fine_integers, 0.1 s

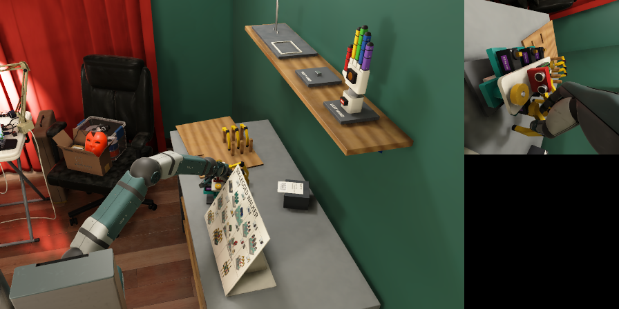R 524 -616 106, -14 -60 -79, 98 -20 -3, 6, tips 16 33 124, 16 63 125, 7 45 63. Base. Camera -826 -222 1258, 78 -22 -58, -27 -96 0
52430,-61558,10639,20383,16872,-7333,582,1596,3298,12446,1588,6273,12500,665,4486,6331,0,0,0

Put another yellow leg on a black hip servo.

52437,-61588,10704,20389,16842,-7371,1156,1495,2898,12446,1488,6573,12500,665,4386,6731,-13,0,5
